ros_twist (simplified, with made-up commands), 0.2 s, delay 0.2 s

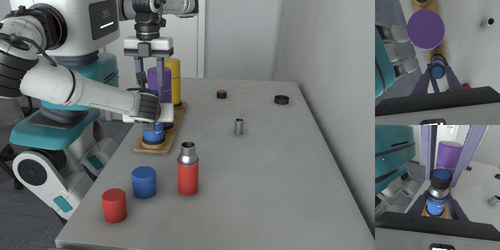R 302 -90 93, -17 85 -49, 98 19 0, 60. L 303 -94 169, 1 0 -100, 100 -6 1, 45. Base. Camera 552 -970 501, -15 89 -43, 99 16 0

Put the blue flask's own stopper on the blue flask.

right_twist: {linear: {x: 0.000, y: 0.000, z: 0.000}, angular: {x: 0.00, y: 0.00, z: 0.00}}
right_gripper: {position: 0.050}
left_twist: {linear: {x: 0.001, y: -0.003, z: 0.000}, angular: {x: 0.02, y: 0.01, z: 0.03}}
left_gripper: {position: 0.060}
cmd_vel: {linear: {x: 0.000, y: 0.000}, angular: {z: 0.00}}
